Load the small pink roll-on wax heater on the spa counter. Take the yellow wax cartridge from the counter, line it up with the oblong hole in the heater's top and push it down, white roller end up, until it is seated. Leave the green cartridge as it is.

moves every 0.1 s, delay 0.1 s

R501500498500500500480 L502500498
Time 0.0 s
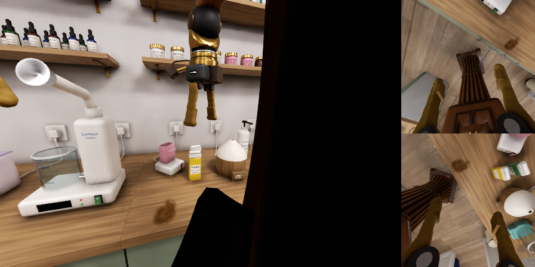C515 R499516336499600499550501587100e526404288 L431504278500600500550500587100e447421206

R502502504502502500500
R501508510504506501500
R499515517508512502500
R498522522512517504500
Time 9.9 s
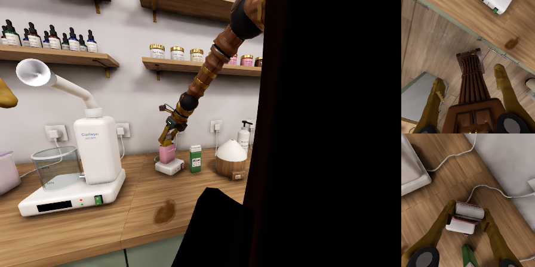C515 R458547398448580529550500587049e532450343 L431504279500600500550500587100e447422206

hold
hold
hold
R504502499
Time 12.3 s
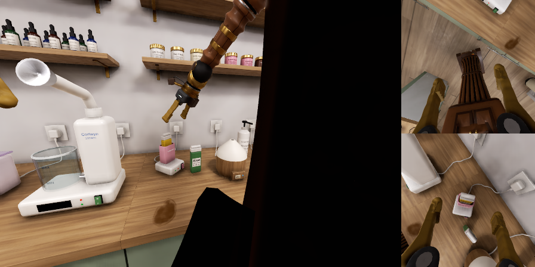C515 R470522391449581529550501587100e546429330 L431504279500600500550500587100e447422206

hold
hold
hold
hold
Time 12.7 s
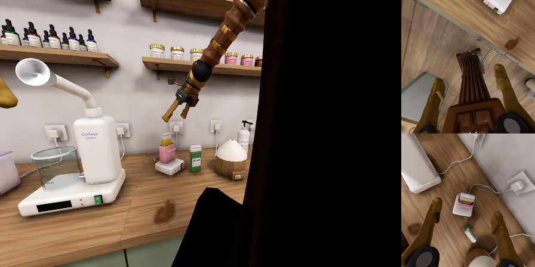C515 R470521391449581529550501587100e545429330 L431504279500600500550500587100e447422206

hold
hold
hold
hold
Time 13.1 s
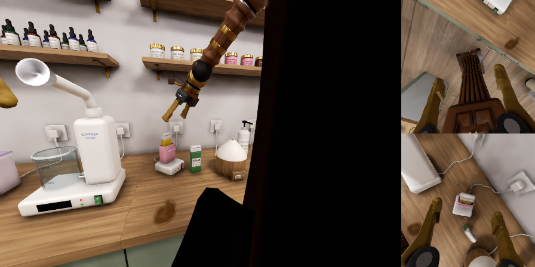C515 R470521391449581529550501587100e545429330 L431504279500600500550500587100e447422206

hold
hold
hold
hold
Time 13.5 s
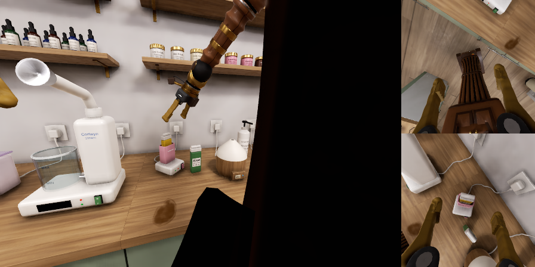C515 R470521391449581529550501587100e545429330 L431504279500600500550500587100e447422206

hold
hold
hold
hold
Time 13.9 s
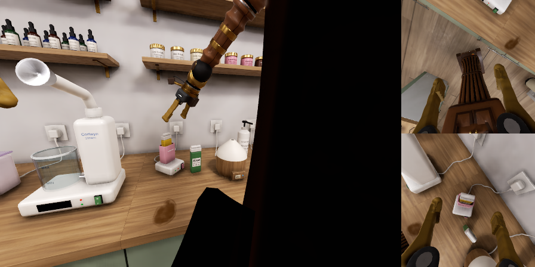C515 R470521391449581529550501587100e545429330 L431504279500600500550500587100e447422206

done
